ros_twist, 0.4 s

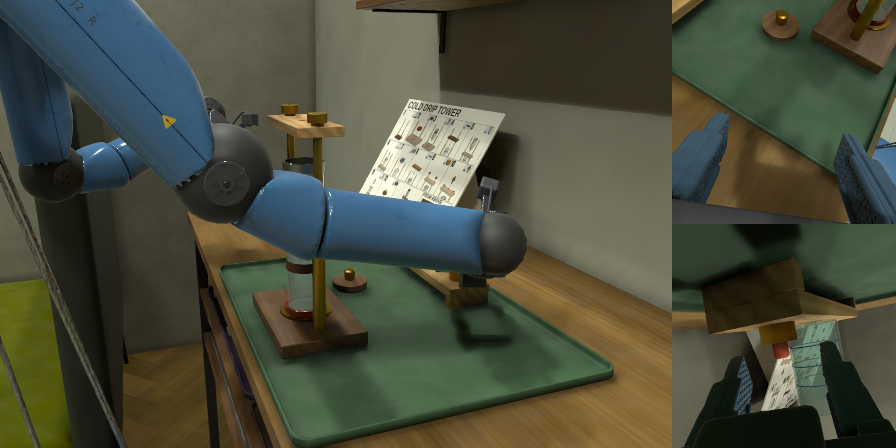R 675 -73 72, 35 84 -42, -92 38 0, 54. L 426 226 111, 30 -68 -67, -92 -40 0, 80. Base. Camera 213 -787 378, 32 90 -29, 94 -34 0

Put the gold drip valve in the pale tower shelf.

right_twist: {linear: {x: 0.008, y: 0.023, z: -0.037}, angular: {x: 0.00, y: 0.00, z: 0.00}}
right_gripper: {position: 0.054}
left_twist: {linear: {x: 0.000, y: 0.000, z: 0.000}, angular: {x: 0.00, y: 0.00, z: 0.00}}
left_gripper: {position: 0.080}
cmd_vel: {linear: {x: 0.000, y: 0.000}, angular: {z: 0.000}}
